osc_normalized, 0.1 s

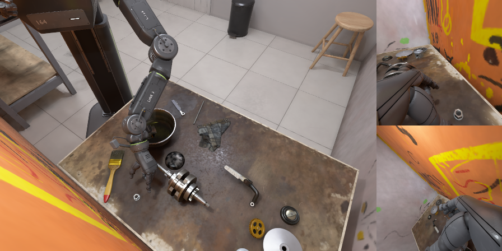R 470 97 619, -5 95 -31, 92 -8 -39, 81, tips 13 -10 103, 18 89 104, 3 89 105, -11 90 102, -24 88 86. L 663 208 71, 39 -41 -82, -72 -69 0, 50, tips 13 3 104, 13 -81 106, 5 -36 63, -8 -34 55, -18 -33 50. Camera 945 339 753, -58 9 -81, 17 98 -2

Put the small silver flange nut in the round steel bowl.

[0.000, 0.000, 0.000, 0.000, 0.000, 0.000, -1.00, 0.000, 0.000, 0.000, 0.000, 0.000, 0.000, 0.000, 0.000, 0.000, 0.000, 0.000, 0.000, 0.000, 0.000, 0.000, 0.032, -0.030, -0.077, 0.019, 0.017, -0.024, 0.18, 0.000, -0.019, 0.000, 0.000, 0.008, 0.000, 0.000, 0.000, 0.000, 0.000, 0.000, 0.000, 0.000, 0.000, 0.000]
